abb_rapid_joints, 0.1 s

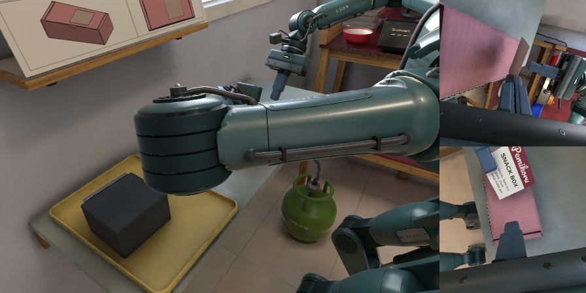R joints 98 41 -108 103 -65 49 -41, 454 -57 110, -1 55 -83, 100 2 0, 0. L joints 90 54 -112 113 -38 19 -159, 435 54 114, 16 -87 -47, 8 -47 88, 0. Torso joints 328. Base. Camera 68 621 475, 54 -61 -58, -76 -65 -2
T_ROB_R: MoveAbsJ [98.3,40.7,-108.1,102.8,-64.6,48.5,-41.0], vmax, fine, tool0;
T_ROB_R: g_MoveTo 0.0;
T_ROB_L: MoveAbsJ [90.4,54.2,-111.9,113.2,-37.9,19.5,-158.8], vmax, fine, tool0;
T_ROB_L: g_MoveTo 0.2;
Set_torso [328.4];
Set_base [0.0,0.0,0.0];

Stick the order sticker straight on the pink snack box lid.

T_ROB_R: MoveAbsJ [98.1,40.6,-108.5,102.7,-64.7,48.1,-41.2], vmax, fine, tool0;
T_ROB_R: g_MoveTo 0.5;
T_ROB_L: MoveAbsJ [83.0,51.3,-103.8,108.4,-39.6,28.2,-161.1], vmax, fine, tool0;
T_ROB_L: g_MoveTo 0.0;
Set_torso [332.1];
